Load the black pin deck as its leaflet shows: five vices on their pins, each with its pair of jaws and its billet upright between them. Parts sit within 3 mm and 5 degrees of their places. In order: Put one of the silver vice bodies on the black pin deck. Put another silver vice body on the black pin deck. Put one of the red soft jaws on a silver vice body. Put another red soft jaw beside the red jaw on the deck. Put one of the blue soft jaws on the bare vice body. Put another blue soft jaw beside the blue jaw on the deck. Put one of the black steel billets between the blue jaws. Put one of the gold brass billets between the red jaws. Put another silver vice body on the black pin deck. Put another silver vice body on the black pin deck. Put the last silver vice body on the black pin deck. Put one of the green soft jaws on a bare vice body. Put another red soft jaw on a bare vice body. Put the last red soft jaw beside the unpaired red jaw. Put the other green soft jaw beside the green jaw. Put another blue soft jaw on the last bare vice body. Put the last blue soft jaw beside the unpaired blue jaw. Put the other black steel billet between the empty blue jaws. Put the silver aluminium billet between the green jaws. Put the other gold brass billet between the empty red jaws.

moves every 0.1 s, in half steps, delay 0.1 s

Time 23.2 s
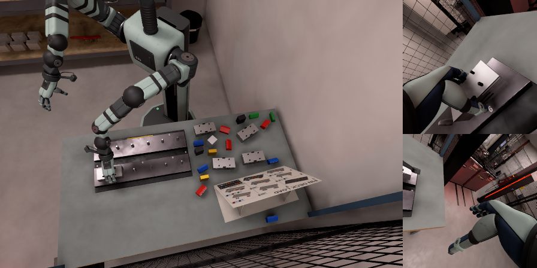C566 R353739390500600500443500418081t513490603i518589604m503590605r489590602e369660474 L405800324499600500482500598065t513501604i517423606m503423606r489423603e445709381

Li500500499m500501500r500499499
Lt500498500i500501500m500502500
L503496501
hold
L503490501t500502500i500498500m500497500r501498500
L504482503
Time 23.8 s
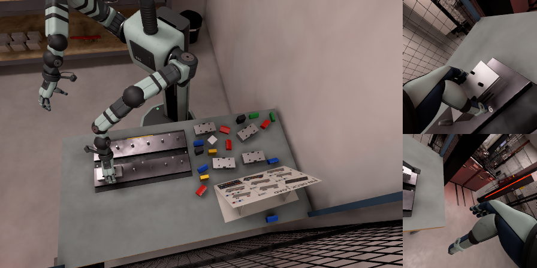C566 R352739390500600500443500418081t513490603i518589604m503590605r489590602e369660474 L405800324499600500482500598066t513500604i518422606m503422605r489421602e445709381

L511466504m500498500
L521448505r500499500
L546444506501500497500
L578458513502500495500
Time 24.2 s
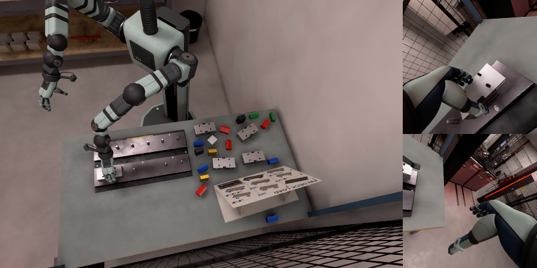C566 R352739389500600500443500418081t513490603i518589604m503590605r489590602e369660474 L407794324499600500482500598070t512502604i518420606m503419606r490419602e447702380

L602476516502500495500
L609492517502500495500
L611502517501500493500
L614506517501500493500
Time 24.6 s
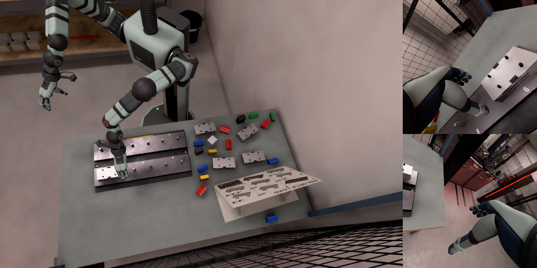C566 R353739390500600500443500418081t513490603i518589604m503590605r489590602e369660474 L426788327502600501482500598070t513502604i518420606m503419606r490419602e460690377

L614504517501500493500
L613504520501498493500
L613504520502498495500
L612504518502500495500
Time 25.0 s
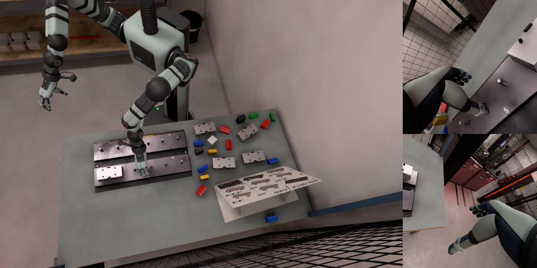C566 R353739389500600500443500418081t513490603i518589604m503590605r489590602e369661474 L449789330507600501482500598070t513502604i518420606m503419606r490419602e473683373

L611504517501500493500e574492488
L612504518501500493500e576494491
L612504518501500493500e579494497
L612504518501500493500
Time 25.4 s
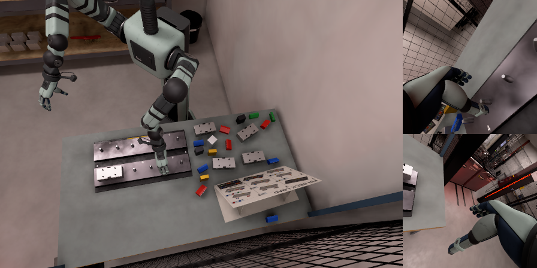C566 R353739389500600500443500418081t513490603i518589604m503590605r489590602e369661474 L473790334511599502482500598070t513502604i518420606m503419606r490419602e489681371

L612504518502500495500
L612502518502500495500
L613504520501500493500
L610504519501500493500
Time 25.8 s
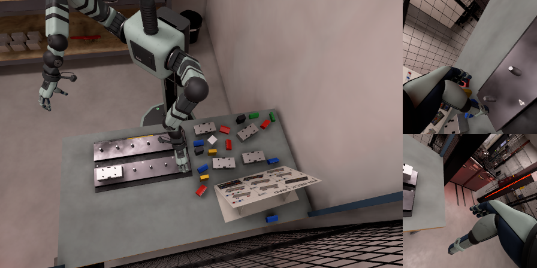C566 R353739389500600500443500418081t513490603i518589604m503590605r489590602e369661474 L497791337515599503482500598070t513502604i518420606m503419606r490419602e508680373

L612504518501500493500
L611504521501500493500e570494537
L609506522501500493500e529484528
L611504521501500493500e498480514
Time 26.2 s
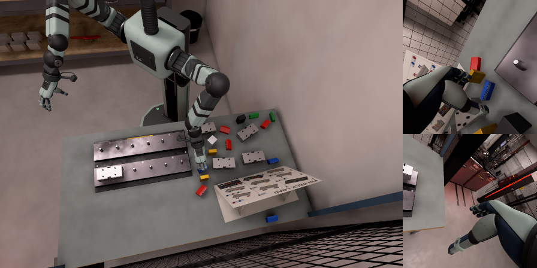C566 R353739389500600500443500418081t513490603i518589604m503590605r489590602e369661474 L520792341520598504482500598070t513502604i518420606m503419606r490419602e526679380

L612502518501500493500e485486501
L612502518502500495500e481500489
L614502517500500496500e496512488
L612502518499500494500e510522488
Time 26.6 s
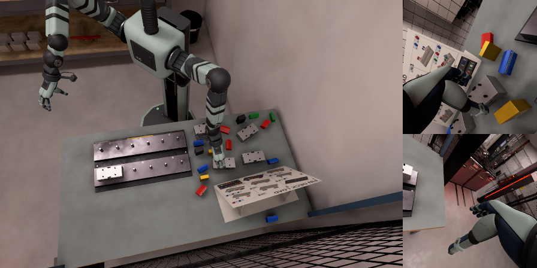C566 R353739389500600500443500418081t513490603i518589604m503590605r489590602e369661474 L544793345525597505482499598070t513502604i518420606m503419606r490419602e525677381

L611504521499500494500e519528488
L611504521501500493500
L608504520502500495500
L605504519500500496500
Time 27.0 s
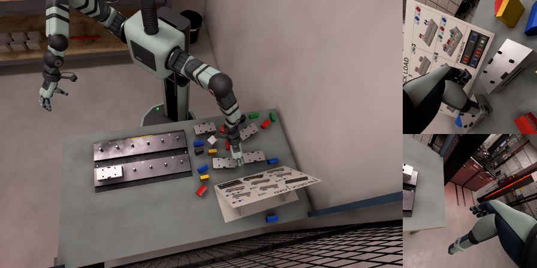C566 R353739389500600500443500418081t513490603i518589604m503590605r489590602e369661474 L568794348529595506482500598070t513502604i518420606m503419606r490419602e529682379

L597504519500500496500
L582506517500500496500
L555510511500500496500
L528516506
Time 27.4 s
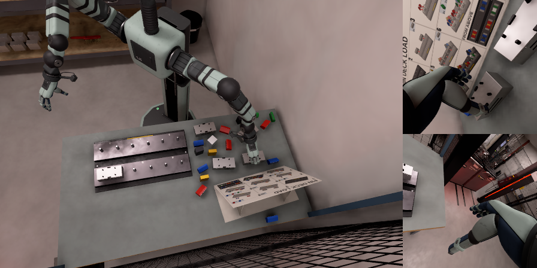C566 R353739389500600500443500418081t513490603i518589604m503590605r489590602e369661474 L588795351532595507482499598070t513502604i518420606m503419606r490419602e538690381

L511514504
hold
hold
hold
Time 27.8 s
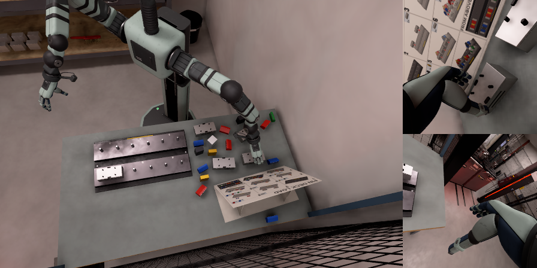C566 R353739389500600500443500418081t513490603i518589604m503590605r489590602e369661474 L592798352533594507482499598070t513502604i518420606m503419606r490419602e540693381

hold
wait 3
L497506504
L496516504499498498500
L496530504
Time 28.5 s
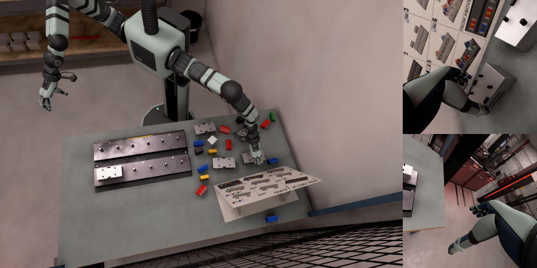C566 R353739389500600500443500418081t513490603i518589604m503590605r489590602e369661474 L592799352533594507482500598070t513502604i518420606m503419606r490419602e540693381

L497538504t500498500i500501500m500501500r500502500
L499530503t500494500i500504500m500505500r500506500
L499520503t500491500i500508500m500508500r500509500
Lt500489500i500510500m500511500r500511500
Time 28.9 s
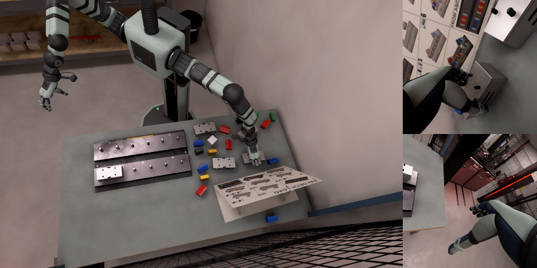C566 R353739389500600500443500418081t513490603i518589604m503590605r489590602e369661474 L592806352534594507481500598064t513499604i518422606m503422606r490423602e543698381

L499500503t500489500i500511500m500511500r500511500
L499498503t500497500i500499500m500500499r500503500
Lt501481498i500507500m500502499r500502500
Lt503464492i500515498m500507498r500504500
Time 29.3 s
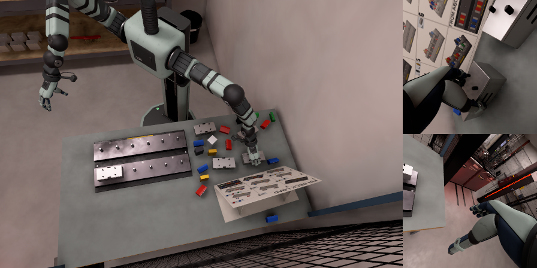C566 R353739389500600500443500418081t513490603i518589604m503590605r489590602e369661474 L592807352534594507481500598053t513494604i518429606m503428605r490429602e544699381

Lt504457488i499522497m500511498r500506500
Lm500512498
L500496500t504457486i499525495m500515497
L500486500r501507499
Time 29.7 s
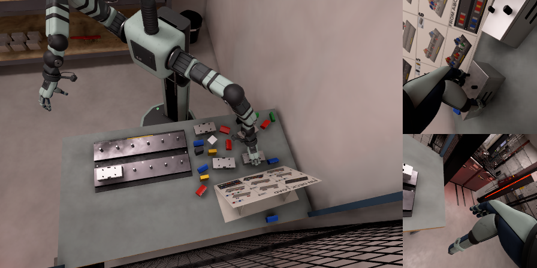C566 R353739389500600500443500418081t513490603i518589604m503590605r489590602e369661474 L592807352534594507481500598050t513491605i517429606m503428605r489428602e544699381

L498472501
L492446502t502457485r501507499
L478426500e464440500
L450412498t500458486
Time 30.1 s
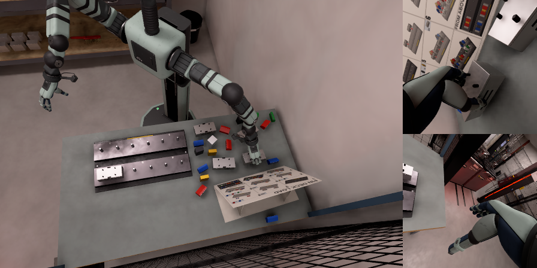C566 R353739389500600500443500418081t513490603i518589604m503590605r489590602e369661474 L591800352534594507481500598049t516491605i517429606m503429605r490430602e541695380

L427416496
L409434492t499460487i500524496m501513498
L401456489t498461488i501523496
L396472489m501512498
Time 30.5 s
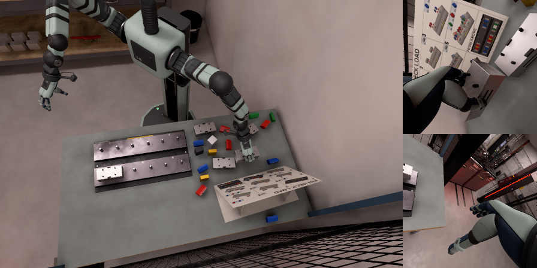C566 R353739389500600500443500418081t513490603i518589604m503590605r489590602e369661474 L575786350534594506481500598050t515491605i517429606m503429605r490430602e528680380

L394482490t497462489i500522496
L391488492r500506500
L389492492t498463489i499521496
L388494491
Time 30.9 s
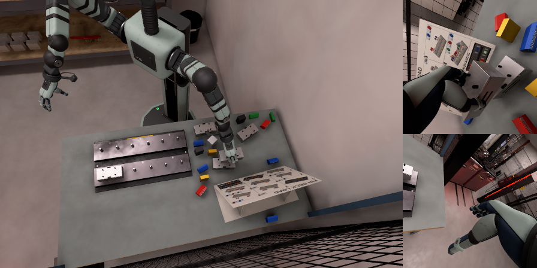C566 R353739389500600500443500418081t513490603i518589604m503590605r489590602e369661474 L553784347534594507481500598050t513491605i518429606m504429605r490429602e512673379

L389494488
L389494488t499464490i500520497m500512498r500506499
L393494491
L391494492t499465491
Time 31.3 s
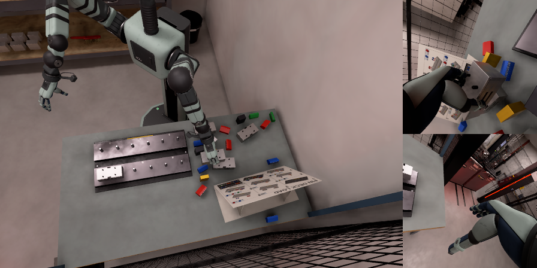C566 R353739389500600500443500418081t513490603i518589604m503590605r489590602e369661474 L530784344534594507481500598050t513492605i518429605m504429605r490429602e491672377

L391494492i499519497m500511498
L391494492
L390494490
L392494489
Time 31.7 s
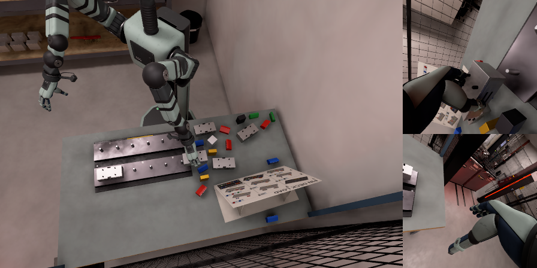C566 R353739389500600500443500418081t513490603i518589604m503590605r489590602e369661474 L507784342534594507481500598050t512492605i517429605m503429605r489429602e469674382

L400494492
L416498493t500464490i500520497m501512498r501506500
L432502493
L461508497
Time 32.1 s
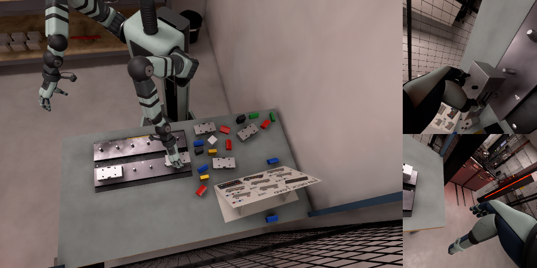C566 R353739389500600500443500418081t513490603i518589604m503590605r489590602e369661474 L487785339534594506481500598050t513492605i518429605m504429605r490429602e455676390

L482510500t500463490
L496506502
hold
hold
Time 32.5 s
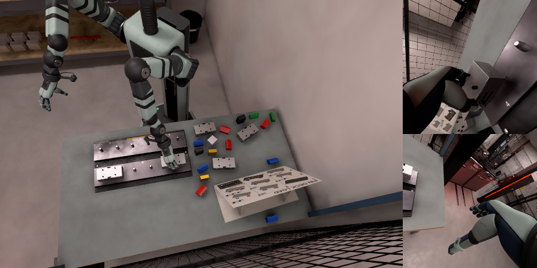C566 R353739389500600500443500418081t513490603i518589604m503590605r489590602e369661474 L483787339534594507481500598050t513492605i518429605m504429606r490429602e451679391

hold
L502500504502498499500
L503508505
L503518505502498499500
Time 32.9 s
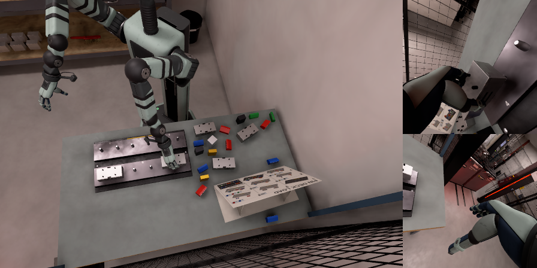C566 R353739389500600500443500418081t513490603i518589604m503590605r489590602e369661474 L483788339534594508481499598050t513492605i518429605m504429606r490429602e451679391

L501526502
L499532503
L499532503
L499526503
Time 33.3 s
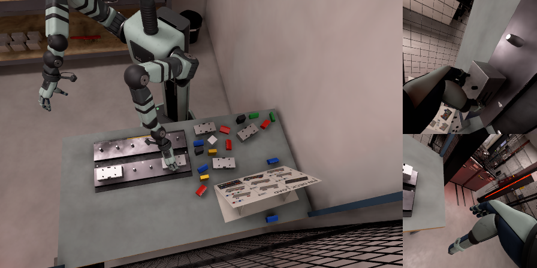C566 R353739389500600500443500418081t513490603i518589604m503590605r489590602e369661474 L483795339534594508480499598050t512492605i518429605m504429606r490429602e450685387

L499518503
L501508502
hold
hold
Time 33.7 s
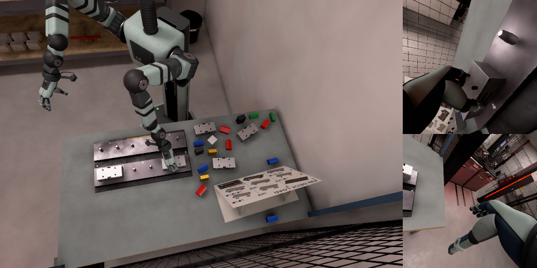C566 R353739390500600500443500418081t513490603i518589604m503590605r489590602e369660474 L483798339534594508480499598050t512492605i518430605m504429605r490429602e449689385

hold
L500496500500500500500
hold
Lt502463490m500512498
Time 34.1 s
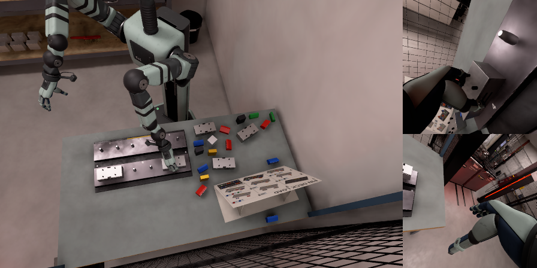C566 R353739389500600500443500418081t513490603i518589604m503590605r489590602e369661474 L483798339535594508480499598050t512492605i518430605m504429606r490429602e449689385

hold
L501494502
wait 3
Lt502464491m500511498r500506499
L501500502t500482498i500509499m500505499r500503500
L501502502t499500500i500499500m500500501r500499500
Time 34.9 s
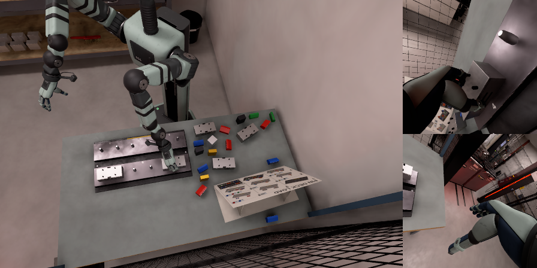C566 R353739389500600500443500418081t513490603i518589604m503590605r489590602e369661474 L483798339534594508480499598050t513492605i518430605m504429606r490429602e449689386

L502502504501500502500t500501500m500499500
Li500499500m500499500r500499500
Li500499500m500499500r500499500
Lt500501500i500499500m500498500r500498500
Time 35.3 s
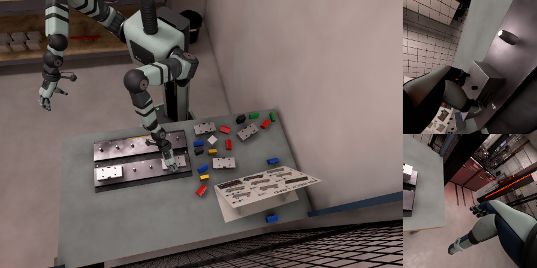C566 R353739390500600500443500418081t513490603i518589604m503590605r489590602e369661474 L483799339534594508480499598054t512494605i518428605m504427606r490427602e449689385

Lt500504499i500495500m500495500r500495500
Lt500509499i500492500m500492499r500492500
Lt500506500i500492500r500493500
Li500496500m500497500r500496500
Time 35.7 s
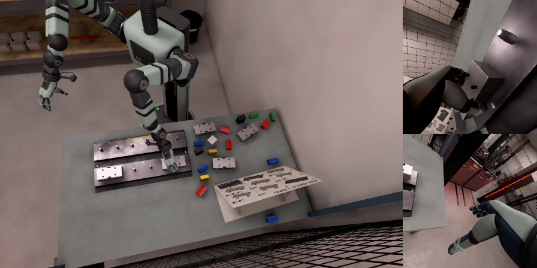C566 R353739389500600500443500418081t513490603i518589604m503590605r489590602e369661474 L483799339534594508480499598066t512500604i518421606m504421605r490421602e449689385

Lt500499501i499500500r499500500
Lt500498500i500502500m500502500r500502500
L501498502i500503500m500502500
L501496502t500501500i500500499m500499500r500499500
L501490502i500499500
